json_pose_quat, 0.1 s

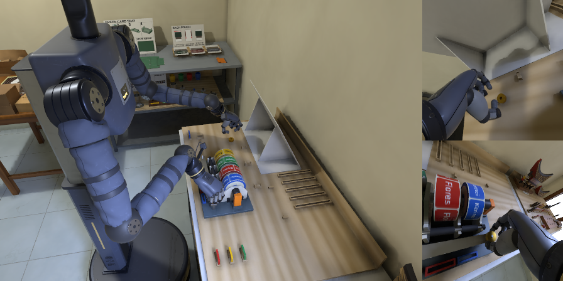R 398 -118 78, 0 0 -100, 86 -50 0, 11, tips 14 29 125, 16 65 125, 7 45 70, -10 41 62, -21 40 56. L 515 314 68, 0 0 -100, -94 -34 0, 16, tips 17 -25 106, 17 -68 107, 6 -44 74, -10 -41 66, -21 -39 59. Base. Camera 358 -786 891, 4 78 -62, 100 -5 -1
{"right": {"position": [0.398, -0.118, 0.078], "rotation": [0.001, -0.867, -0.498, -0.002], "gripper": 0.011, "thumb": [0.014, 0.029, 0.125], "index": [0.016, 0.065, 0.125], "middle": [0.007, 0.045, 0.070], "ring": [-0.010, 0.041, 0.062], "little": [-0.021, 0.040, 0.056]}, "left": {"position": [0.515, 0.314, 0.068], "rotation": [0.002, 0.818, -0.576, 0.000], "gripper": 0.016, "thumb": [0.017, -0.025, 0.106], "index": [0.017, -0.068, 0.107], "middle": [0.006, -0.044, 0.074], "ring": [-0.010, -0.041, 0.066], "little": [-0.021, -0.039, 0.059]}, "base": [0.000, 0.000, 0.000]}

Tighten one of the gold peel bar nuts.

{"right": {"gripper": 0.017, "thumb": [0.015, 0.024, 0.125], "index": [0.015, 0.071, 0.125], "middle": [0.007, 0.045, 0.069], "ring": [-0.010, 0.041, 0.061]}, "left": {"index": [0.017, -0.068, 0.108], "middle": [0.006, -0.044, 0.073]}}
